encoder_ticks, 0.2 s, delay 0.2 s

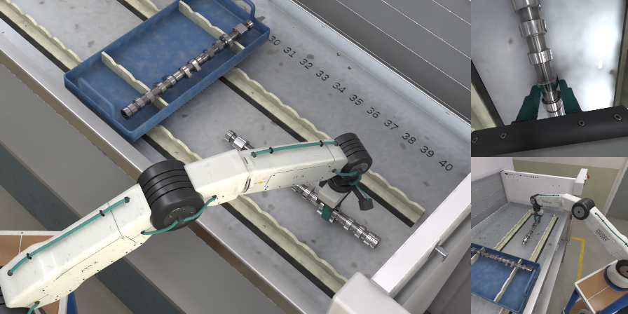R joints -22 54 52 -1 74 -116, 976 264 22, 1 -1 -100, -66 -75 0, 34. Camera 563 -723 1632, 9 57 -81, 100 -4 9
1799,2659,2637,2039,2894,723,34

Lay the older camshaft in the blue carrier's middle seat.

1795,2657,2651,2045,2885,725,33
